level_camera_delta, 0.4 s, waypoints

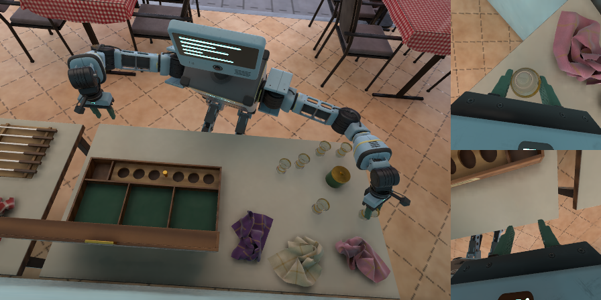R -454 819 625, 0 100 0, -100 0 5, 50. L 674 946 269, 23 90 -36, -85 0 -53, 53. Base. Camera 1022, 5 86 50, 100 -6 0

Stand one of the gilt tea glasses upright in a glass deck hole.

R500500500499500499500 L500473499501500501497
